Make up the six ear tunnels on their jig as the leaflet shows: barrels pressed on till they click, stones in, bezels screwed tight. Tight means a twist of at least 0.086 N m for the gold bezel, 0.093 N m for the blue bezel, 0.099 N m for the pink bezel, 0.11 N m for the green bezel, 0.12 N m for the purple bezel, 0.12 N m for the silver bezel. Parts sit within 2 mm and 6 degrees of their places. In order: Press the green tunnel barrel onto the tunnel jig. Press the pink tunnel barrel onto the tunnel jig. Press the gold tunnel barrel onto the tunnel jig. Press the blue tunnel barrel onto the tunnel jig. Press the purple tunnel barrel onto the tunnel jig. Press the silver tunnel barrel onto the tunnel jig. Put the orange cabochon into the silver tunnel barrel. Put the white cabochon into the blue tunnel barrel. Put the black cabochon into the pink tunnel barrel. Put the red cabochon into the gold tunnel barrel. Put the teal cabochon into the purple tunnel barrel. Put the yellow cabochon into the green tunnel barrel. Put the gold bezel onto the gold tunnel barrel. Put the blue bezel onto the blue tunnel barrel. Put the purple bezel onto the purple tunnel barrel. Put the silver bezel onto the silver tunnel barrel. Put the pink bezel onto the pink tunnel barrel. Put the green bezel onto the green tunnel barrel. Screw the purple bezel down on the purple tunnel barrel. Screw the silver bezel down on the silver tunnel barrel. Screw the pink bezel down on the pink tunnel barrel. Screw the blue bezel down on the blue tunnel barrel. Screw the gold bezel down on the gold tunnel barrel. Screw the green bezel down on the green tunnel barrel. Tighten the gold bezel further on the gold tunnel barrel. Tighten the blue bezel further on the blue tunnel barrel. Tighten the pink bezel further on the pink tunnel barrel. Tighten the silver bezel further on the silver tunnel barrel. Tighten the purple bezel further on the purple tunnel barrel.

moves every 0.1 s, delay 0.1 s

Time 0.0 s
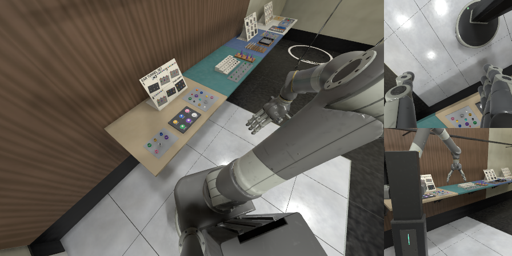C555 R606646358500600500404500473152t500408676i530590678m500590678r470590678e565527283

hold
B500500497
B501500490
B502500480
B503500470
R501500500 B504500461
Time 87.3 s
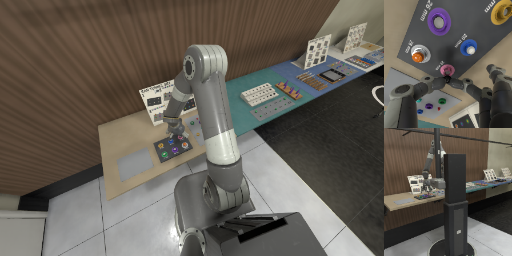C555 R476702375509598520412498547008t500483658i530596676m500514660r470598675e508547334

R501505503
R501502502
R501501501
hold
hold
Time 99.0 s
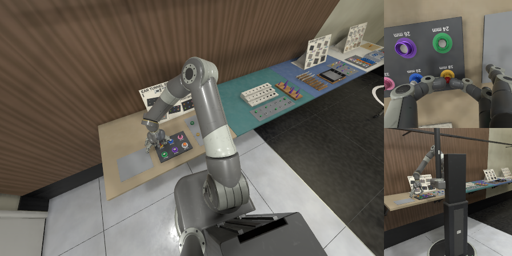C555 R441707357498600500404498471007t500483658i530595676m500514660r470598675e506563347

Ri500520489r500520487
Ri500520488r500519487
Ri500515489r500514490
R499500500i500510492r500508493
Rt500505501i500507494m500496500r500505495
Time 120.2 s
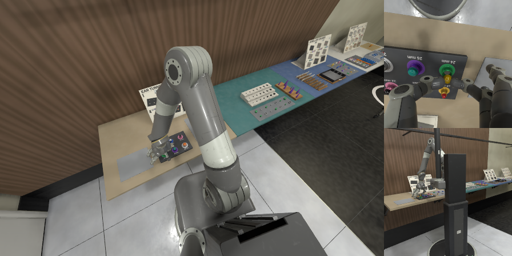C555 R450704340488598515415498448010t500482658i530595676m500514660r470595677e497545327

hold
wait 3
R501500500
R502501500
R502503500
R501504500
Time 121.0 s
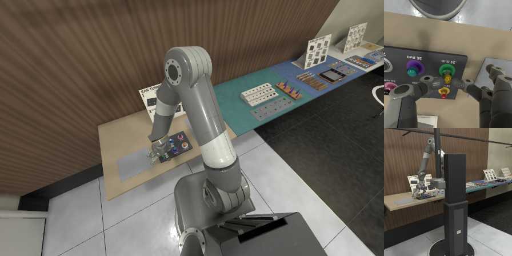C555 R450704340488598515415498447010t500482658i530595676m500514660r470595677e497545327

R501504500
R501502499
R501501498
R502501498
R502501499498500498500
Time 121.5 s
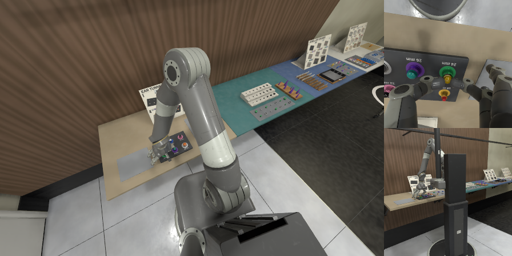C555 R450706340488598515415498447010t500482658i530595676m500514660r470595677e496546328

R501501500495500496500
R500502501492500495500
R500503501490500494500
R500503501491500495500
R500502501494500497500
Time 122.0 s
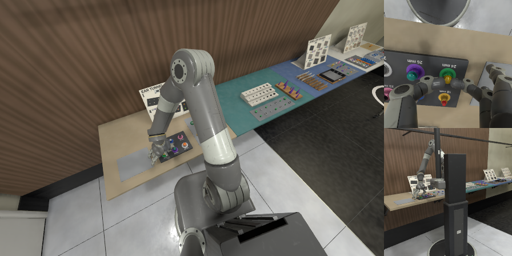C555 R451707339496600505415499448009t500482658i530595676m500515660r470595677e501551335

R500501501
R499501501t500503499m500495498
Rt500501499m500498499
R500500501t500499500m500501500
Rt500498500m500502500
Rt500496500m500504500
R500499501t500495500m500505500
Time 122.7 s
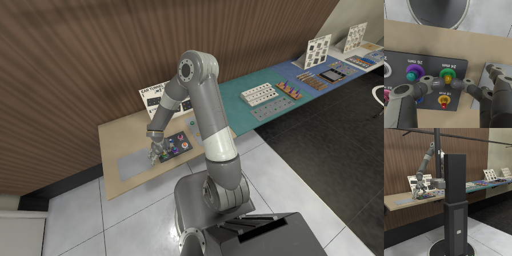C555 R451707340498600499415498448011t500481658i530595676m500515660r470595677e504554339

Rt500494500i500514493m500507500r500514492
Ri500517491r500517491
R500500500i500517490r500517490
Ri500516489r500515489
Ri500513490r500510492
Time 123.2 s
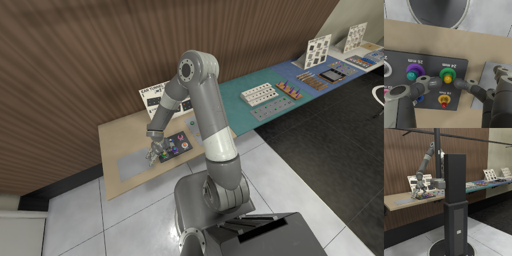C555 R451706340498600499415498448024t500475657i530610668m500523660r470611668e504553339

R500497500i500510492r500511491
R500494500
R500489500
R502485501499501500500t500498500m500502500
R511485507499507500500i500501499
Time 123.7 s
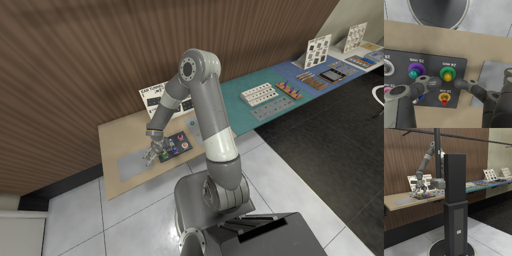C555 R451704340498600499415498448026t500474658i530624658m500523660r470624658e506552338

R522488515500513500500m500502500
R533493522500518500500
R540497528500523500500
R542499530499525500500
R543500530499524500500
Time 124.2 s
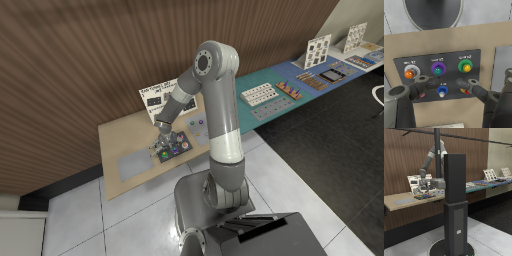C555 R464698350498600500404498473029t500473657i530624657m500525660r470624657e517546335

R543501529500524500500
R543500529500524500500
R542500529500524500500
R542500530501525500500e524501500
R542500530501525500500
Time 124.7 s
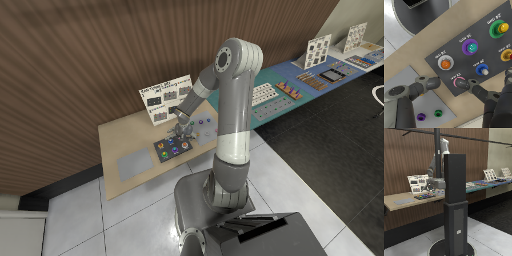C555 R488698366497600500402497521030t500473657i530624657m500525660r470624657e532545335

R542502529500524500500
R537508526500521500500
R530515521500517500500
R518518512500510499500
R507517504501504499500
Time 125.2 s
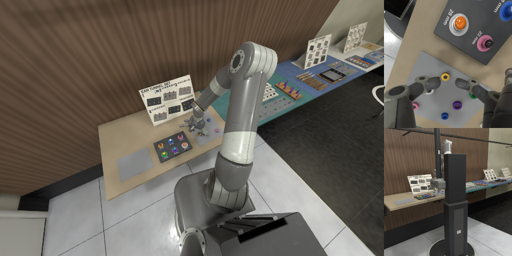C555 R509702381497600501420497560030t500473657i530624657m500525660r470624657e543549338

R501512502
R501507502
hold
hold
hold
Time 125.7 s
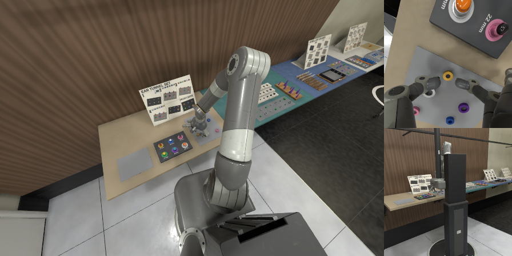C555 R512708383497600502422497563030t500473657i530624657m500525660r470624657e542553341

R499505500500499500500
R499510501
R500511501
R500510501t500505500m500496500
R500507500t500506500m500495500
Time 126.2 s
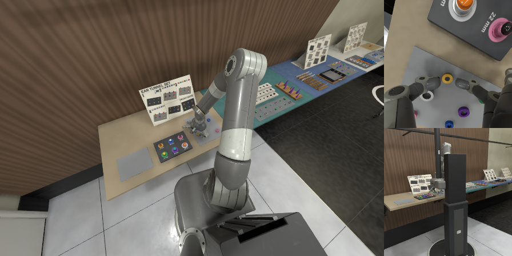C555 R511711383497600502422497562030t500473657i530624657m500525660r470624657e541555343

R500504500m500495500
Rm500495500
R500499500t500497500m500499500
Rt500499500i500499501m500497499r500499501
Rt500501499i500494505m500496498r500494505
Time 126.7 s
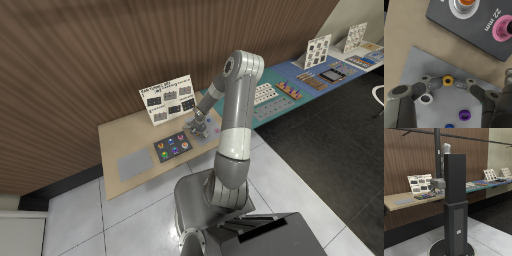C555 R511713383497600502422497562020t500477658i530624657m500520660r470624657e540556345

Rt500503499i500493506m500494498r500493506
Ri500492506r500492506
R500499500t500503499i500492506r500492506
R500495500i500492506r500493505
R499489500t500504499i500493505r500493505
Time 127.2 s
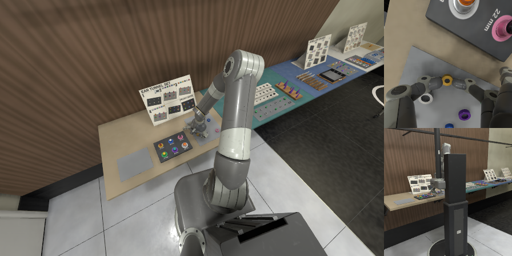C555 R511713383497600502422497562018t500477658i530616664m500518660r470615664e540556344

R495476498i500493505m500495498r500493504
R488466495500501500500t500505498i500493504m500494497r500493504
R474471489500503500500t500506498i500493504m500492497r500493504
R460483485500504500500i500493504m500492496r500492504
R452493483499505500500i500492504r500492504
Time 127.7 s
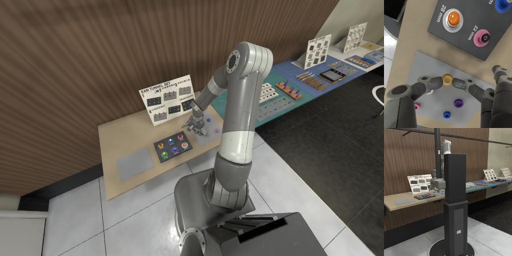C554 R505700381497600503423496564018t500477658i530605671m500518660r470605671e538547337

R451498482499505500500r500493504e469498499
R451499481500505500500i500495502e469500499
R451500481500505500500e467501498
R450500482500505501500i500497501r500498501
R451500482500505501500
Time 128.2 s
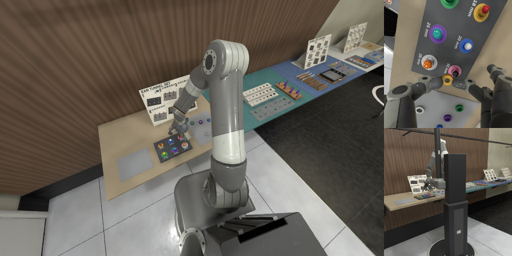C555 R478698370498600502430497571018t500478658i530597675m500518660r470596676e520546335

R452500482500505500500
R452500482500505500500
R453501482500504501500
R457502483500504501500
R468505488500503500500
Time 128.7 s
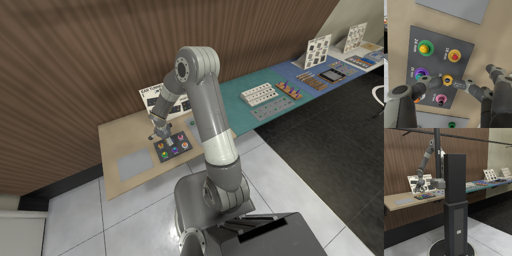C555 R451699360498600503437497578018t500478658i530595676m500518660r470595676e501548332

R479508493500502500500
R491509497
R499507501
R502505502
R502503502
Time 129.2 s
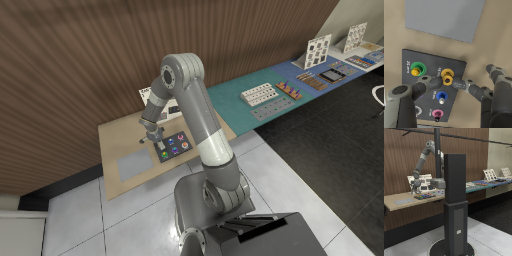C555 R441702357498600503440497580018t500478658i530595676m500518660r470595676e493552332

hold
R501500500
hold
hold
R501501501
R502502501
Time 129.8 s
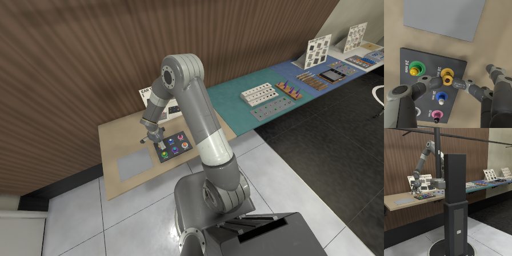C555 R441703357498600503440497580018t500478658i530595676m500518660r470595676e493552332

R502503501
R501505500500501500500
R500506500500502500500
R500505500500504500500
R500504500500509500500
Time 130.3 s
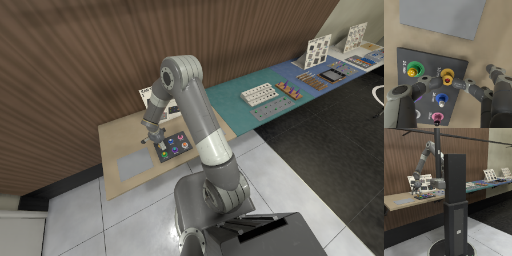C555 R442706358498600503442497581018t500478658i530595676m500518660r470595676e492553333

R501504500500514500500
R501502500500515500500t500506497m500491496r500499500e496500498
R501502500500513500500t500504498m500493498
R501502500500508500500t500501499m500498499r500501500
R501501500t500499500m500501500r500501500
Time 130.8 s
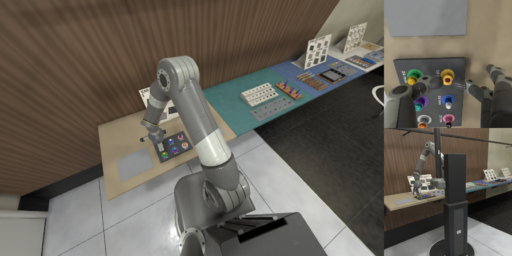C555 R442707358498600503462497592017t500478658i530595676m500519660r470594676e489554332

Rt500497500m500502500
Rt500496500m500504500
Rt500495500m500505500
Rt500495500i500514493m500507500r500514492
Ri500520489m500505500r500517490
